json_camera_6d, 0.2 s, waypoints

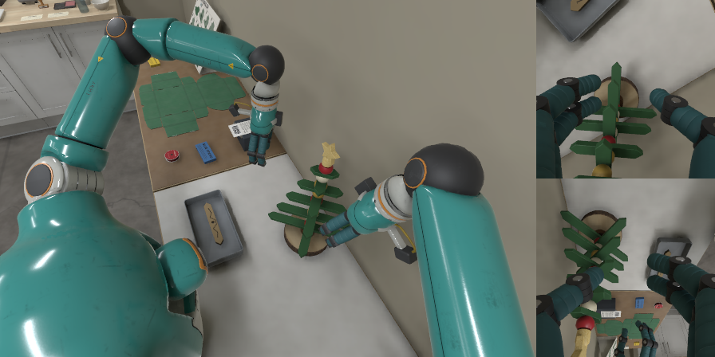R 141 91 502, -20 40 90, -87 36 -35, 40, tips 0 -29 145, 12 28 146, -12 28 147. L -14 -68 703, -4 65 76, 30 -72 63, 45, tips 0 32 145, 12 -31 147, -12 -31 146. Base. Camera 1646, 2 -63 -78
{"right": {"position": [0.141, 0.091, 0.502], "rotation": [0.459, 0.846, -0.271, -0.865, 0.357, -0.352], "gripper": 0.040, "thumb": [0.000, -0.029, 0.145], "index": [0.012, 0.028, 0.146], "middle": [-0.012, 0.028, 0.147]}, "left": {"position": [-0.014, -0.068, 0.703], "rotation": [-0.954, -0.254, 0.162, 0.298, -0.715, 0.632], "gripper": 0.045, "thumb": [0.000, 0.032, 0.145], "index": [0.012, -0.031, 0.147], "middle": [-0.012, -0.031, 0.146]}, "base": [0.000, 0.000, 0.000]}

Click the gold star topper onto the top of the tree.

{"done": true}
